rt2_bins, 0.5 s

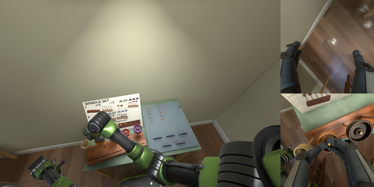R 389 207 1018, 0 0 -100, -16 -99 0, 0, tips 0 -9 145, 12 7 146, -12 9 147. L 322 558 740, 30 29 -91, -71 -57 -42, 126, tips 0 75 145, 12 -74 147, -12 -74 147. Base. Head -9 49. Camera 110 -9 1716, 65 -10 -75, -15 -99 0

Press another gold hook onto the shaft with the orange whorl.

0 128 128 128 128 128 128 235 128 123 129 128 134 128 128 133 129 128 128 128 128 128 128 0 128 128 128 128 128 128 128 128 128 128 128 128 128 128
